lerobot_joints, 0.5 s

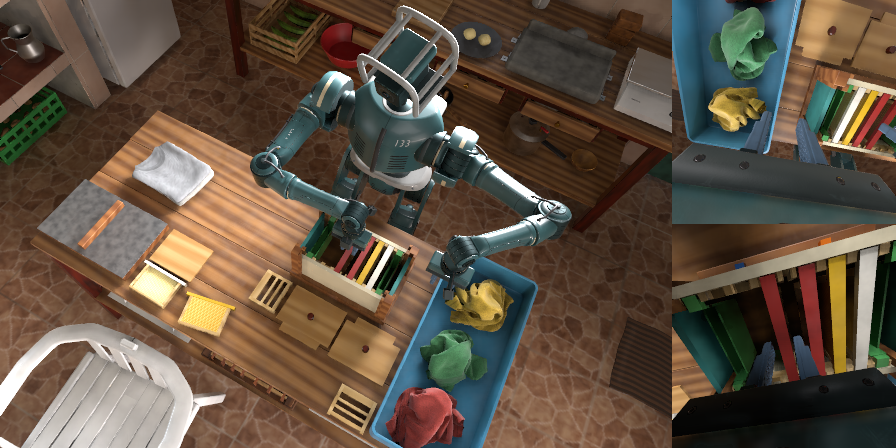R joints 84 9 -85 100 -95 95 -89, 375 44 179, 0 0 -100, 1 100 0, 28. L joints 123 68 -107 109 -74 99 40, 402 335 303, 0 0 -100, -1 -100 0, 36. Torso joints 417. Base. Camera 1020 252 1548, -45 -18 -88, -47 88 6
{"right_j1.pos": 84.3, "right_j2.pos": 8.6, "right_j3.pos": -85.0, "right_j4.pos": 99.7, "right_j5.pos": -95.1, "right_j6.pos": 95.0, "right_j7.pos": -88.9, "right_grip.pos": 25, "left_j1.pos": 122.7, "left_j2.pos": 68.3, "left_j3.pos": -106.9, "left_j4.pos": 109.0, "left_j5.pos": -74.4, "left_j6.pos": 99.3, "left_j7.pos": 39.5, "left_grip.pos": 32, "t1.pos": 416.9, "forward.pos": 0.0, "left.pos": 0.0, "turn_left.pos": 0.0}

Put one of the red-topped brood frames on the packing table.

{"right_j1.pos": 83.2, "right_j2.pos": 8.5, "right_j3.pos": -86.2, "right_j4.pos": 99.6, "right_j5.pos": -96.4, "right_j6.pos": 93.8, "right_j7.pos": -88.9, "right_grip.pos": 25, "left_j1.pos": 122.7, "left_j2.pos": 68.3, "left_j3.pos": -106.9, "left_j4.pos": 109.0, "left_j5.pos": -74.4, "left_j6.pos": 99.3, "left_j7.pos": 39.5, "left_grip.pos": 32, "t1.pos": 416.9, "forward.pos": -0.1, "left.pos": -0.2, "turn_left.pos": 0.0}
